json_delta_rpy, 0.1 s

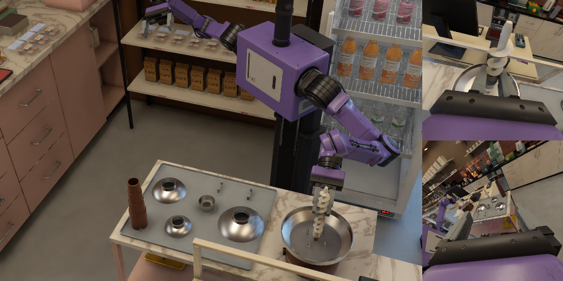R 379 -341 381, 59 77 -23, 70 -63 -32, 94. L 437 594 225, 71 53 -46, 60 -80 0, 28. Camera 1274 1179 1319, -46 -61 -65, -79 61 0

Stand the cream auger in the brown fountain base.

{"left": {"position": {"x": 0.3, "y": 0.3, "z": -2.2}, "grip": 0.00}}
